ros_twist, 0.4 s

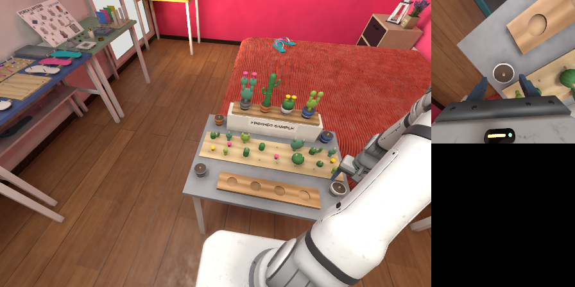R 429 -277 82, 0 0 -100, 53 85 -1, 70. Base. Camera -1 162 752, 63 10 -77, 16 -99 0

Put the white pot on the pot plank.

twist: {linear: {x: 0.000, y: -0.003, z: -0.093}, angular: {x: 0.00, y: 0.00, z: 0.00}}
gripper: {position: 0.070}
cmd_vel: {linear: {x: 0.000, y: 0.000}, angular: {z: 0.000}}
